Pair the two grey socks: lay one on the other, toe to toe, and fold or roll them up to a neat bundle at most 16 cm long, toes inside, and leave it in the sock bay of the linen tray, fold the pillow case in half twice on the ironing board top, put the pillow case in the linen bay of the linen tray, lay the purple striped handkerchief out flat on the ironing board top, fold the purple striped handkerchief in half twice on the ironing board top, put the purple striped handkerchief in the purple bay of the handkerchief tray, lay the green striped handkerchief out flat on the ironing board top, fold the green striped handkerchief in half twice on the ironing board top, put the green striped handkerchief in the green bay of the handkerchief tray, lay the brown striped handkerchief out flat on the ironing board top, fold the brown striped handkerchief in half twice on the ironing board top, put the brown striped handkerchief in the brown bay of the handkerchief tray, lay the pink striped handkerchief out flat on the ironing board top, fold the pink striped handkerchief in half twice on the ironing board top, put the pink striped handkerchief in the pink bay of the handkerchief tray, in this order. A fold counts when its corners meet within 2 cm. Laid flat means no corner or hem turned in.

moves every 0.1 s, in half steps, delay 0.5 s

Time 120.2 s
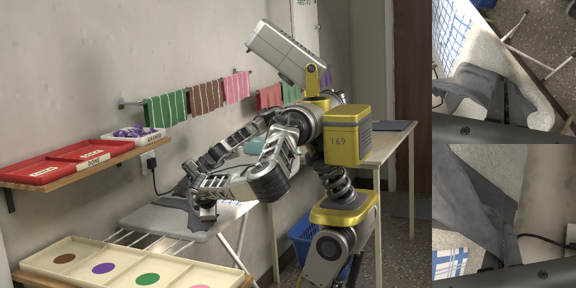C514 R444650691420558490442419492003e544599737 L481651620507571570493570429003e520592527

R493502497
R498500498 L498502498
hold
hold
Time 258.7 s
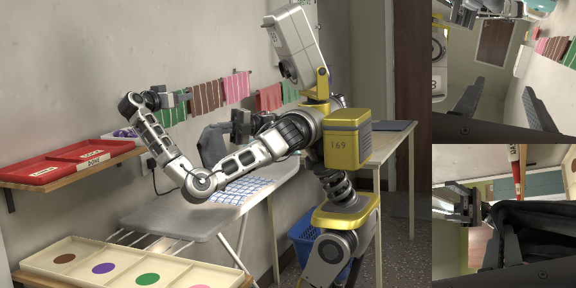C514 R487579626412492453491600500004e534603721 L468551628558509581419503558056e477602563

R501500504484500472500 L496502481482500514500
R499502504484500472500 L498502481482498514503e499470496
R499502506482502473500 L500502484483498512500e503466488
R501504506482502473500 L499502485483500512500e505466489
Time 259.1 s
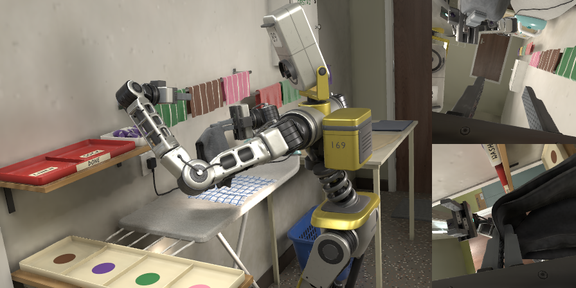C514 R488579627412504453512598486004e534604719 L467552625556525579418503557056e475596563

R501504506482500471500 L499502487483500512500e504466491
R498504508484500472500e497506493 L502502490482500514500e510460482
R499506506484500472500 L504504493482500514500e516454475
R499502506482500473500 L504502493483500512500e518454477
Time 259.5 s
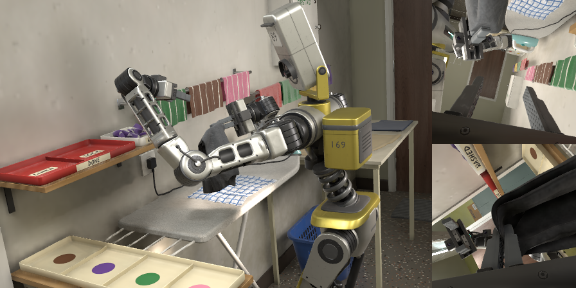C514 R488579628414517453532591473004e534606717 L467552621552541575417502556059e475589563

R501500506482500473500 L507502496483500512500e519456480
R500504508482500473500 L509508498481498512500e519462482
R496504507482500473500 L506510499481498512500e518464484
R496506507484500472500 L506512499482498514500e518466486
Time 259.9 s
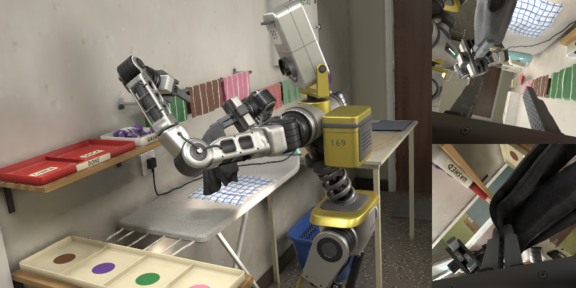C514 R488580629419529450551578462004e534607715 L467553619547556568417502556059e477580559

R498508508484500472500 L507514497482500514500e515472487
R496506507482500473500 L509514498481500512500e514472493
R496506507482500473500 L510516500481498512500e513476495
R496508507482500471500 L512516503480498514500
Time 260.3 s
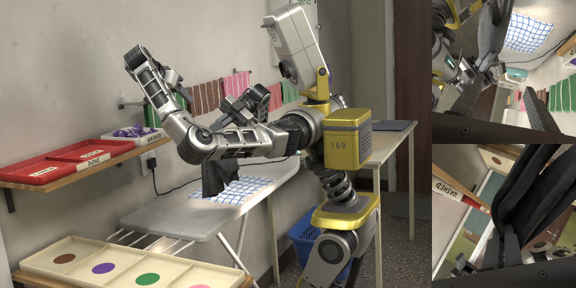C514 R488580631425537445565559452004e534610714 L469554618541570559417502556059e481571555

R496506507482500471500 L512518503480500514500e506482499
R493508511484500474500e504500509 L513520505481500512500
R493508511484500474500e505492522 L513520505483500512500e504486499
R491506510484500474500 L513520507483500512500
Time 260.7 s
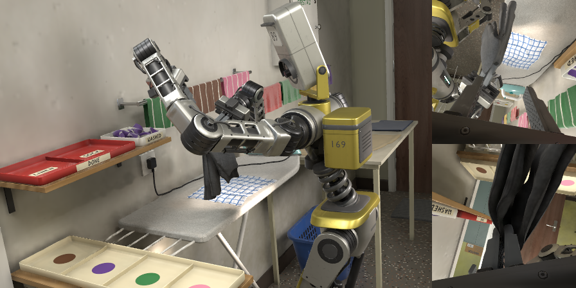C514 R487582633434545439575538446004e534612712 L471557618533581549416501555059e484565553

R494506509487500478500 L511514505486500509500
R497504505491500486500 L508510502490498506500
R497502503496500493500
hold
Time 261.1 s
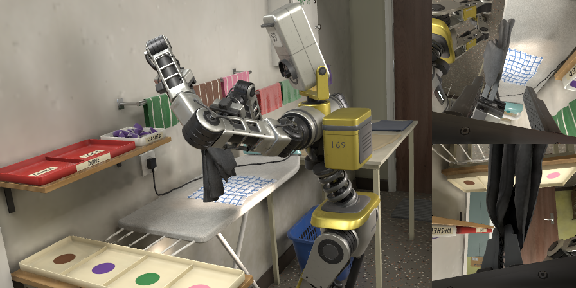C514 R486584635444549433581514443004e535613713 L473562619524590536416500554059e485562553

R500500500 L500500500
hold
hold
hold
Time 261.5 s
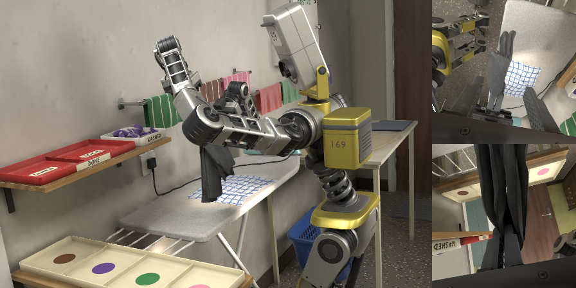C514 R485584636450550429582500442004e535614713 L475564620519594529416500554059e485561554

hold
hold
hold
R499502498502500499500 L501506502500500500505
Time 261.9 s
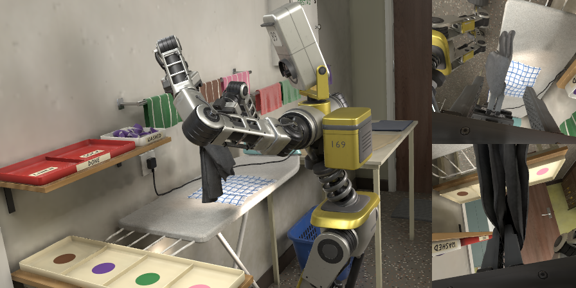C514 R485585636450550429582500442004e535614713 L475564620519594529416500554059e485561554

R497502497505500495500 L503512507500500502503
R497502495510502494500 L506520512e505500495
R499502496512502493500 L509524512
R499502496512500493500e488468499 L510522510
R497500493512500493500e489462504 L506524510
R497502495512500493500e489460504 L508524510
R497502495510500492500e491462504 L510522510498500500503
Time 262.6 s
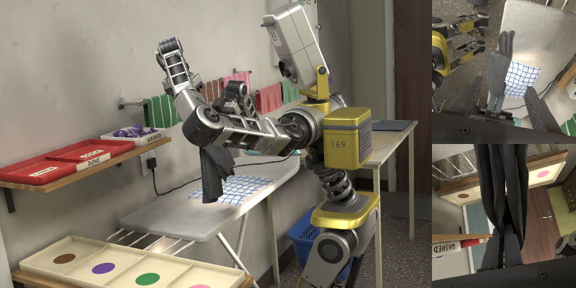C514 R484585636451555432581500442004e534611713 L476567621518594529416500554062e485561553

R497500495508500494500 L506516508
R499500496505500495500e495474503 L503512505
L501508502
R500500500
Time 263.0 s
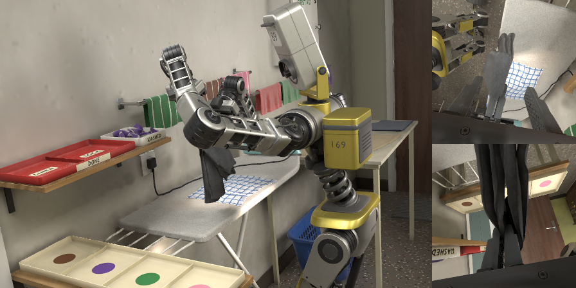C514 R484585634455564438581501442004e531603713 L478572623518594529416500554062e486563552

R500500502500500500500
hold
hold
hold
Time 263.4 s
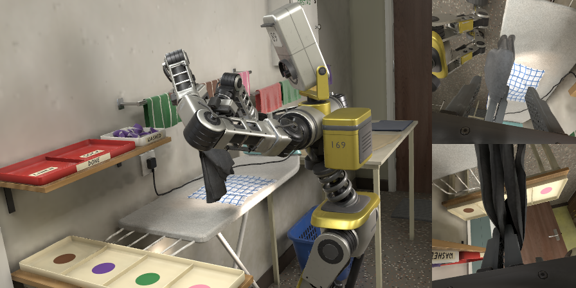C514 R484586633457568441581501442004e530598713 L479575625518594528416500554065e485563552

hold
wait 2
R500498500502500499500 L499502496505500497500
R500498500505500497500 L497504493510500494500
R499500498507500496500e497478497 L498510491514500493500
